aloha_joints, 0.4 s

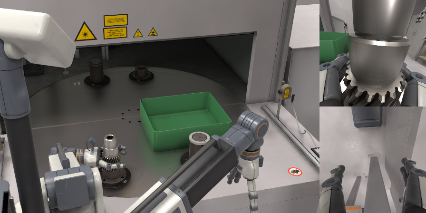R joints -26 110 162 0 -110 -64, 544 67 255, 0 0 -100, 0 100 0, 126, tips 0 -75 146, 12 74 147, -12 74 147. L joints 94 66 36 80 -103 -24, 260 535 102, 98 -21 -6, -21 -98 3, 85, tips 0 53 145, 12 -48 147, -12 -49 146. Torso joints 692. Camera 55 -813 1113, 22 84 -50, 97 -25 1
[1.639, 1.153, 0.036, 1.403, -1.802, -0.415, 0.67, 0.000, 0.053, 0.145, 0.012, -0.048, 0.147, -0.012, -0.049, 0.146, -0.447, 1.918, 0.162, -0.003, -1.918, -1.124, 1.00, 0.000, -0.075, 0.146, 0.012, 0.074, 0.147, -0.012, 0.074, 0.147, 0.692]

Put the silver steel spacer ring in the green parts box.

[1.639, 1.152, 0.036, 1.404, -1.802, -0.415, 0.89, 0.000, 0.065, 0.145, 0.012, -0.064, 0.146, -0.012, -0.064, 0.146, -0.447, 1.919, 0.162, -0.003, -1.918, -1.124, 1.00, 0.000, -0.075, 0.146, 0.012, 0.074, 0.147, -0.012, 0.074, 0.147, 0.692]
